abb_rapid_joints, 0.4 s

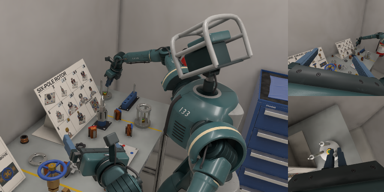R joints 56 95 -78 66 -82 51 10, 340 -752 78, 28 -23 -93, -63 -77 0, 11. L joints 44 40 16 103 -68 88 -41, 443 273 446, 36 -93 -7, -90 -33 -27, 110. Torso joints 376. Base. Camera 435 917 948, -17 -86 -49, -99 14 9
T_ROB_R: MoveAbsJ [56.3,95.1,-77.6,65.6,-82.3,50.8,10.3], vmax, fine, tool0;
T_ROB_R: g_MoveTo 11.1;
T_ROB_L: MoveAbsJ [44.4,40.0,16.1,102.8,-68.2,88.3,-40.9], vmax, fine, tool0;
T_ROB_L: g_MoveTo 110.0;
Set_torso [376.1];
Set_base [0.0,0.0,0.0];

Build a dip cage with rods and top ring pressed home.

T_ROB_R: MoveAbsJ [55.3,93.5,-78.9,63.8,-81.3,49.1,9.7], vmax, fine, tool0;
T_ROB_R: g_MoveTo 0.0;
T_ROB_L: MoveAbsJ [44.9,39.9,15.4,102.9,-68.5,88.0,-40.6], vmax, fine, tool0;
Set_base [-0.1,0.0,0.0];
